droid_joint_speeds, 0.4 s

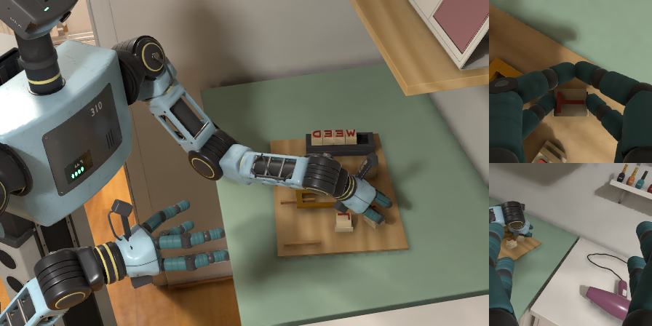R joints 12 33 9 132 -90 61 -131, 465 -137 361, 53 85 -7, 83 -49 28, 112, tips 19 -66 131, 19 66 131, -19 66 131, -19 -66 131. L joints 24 10 -11 88 -27 -92 155, 572 362 52, 33 61 -72, 88 -48 0, 0, tips 19 10 126, 19 -3 124, -19 -21 130, -19 21 131. Torso joints 705. Base. Camera 996 -806 1141, -43 66 -61, 87 49 -8

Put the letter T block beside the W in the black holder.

[0.00, 0.00, 0.00, 0.01, 0.00, 0.00, 0.00, 0.00, 0.000, 0.000, 0.000, 0.000, 0.000, 0.000, 0.000, 0.000, 0.000, 0.000, 0.000, 0.000, 0.03, 0.15, 0.10, 0.38, 0.17, -0.24, -0.33, 1.00, 0.000, 0.000, 0.000, 0.000, 0.000, 0.000, 0.000, 0.000, 0.000, 0.000, 0.000, 0.000, 0.000, 0.000, 0.000, 0.000]
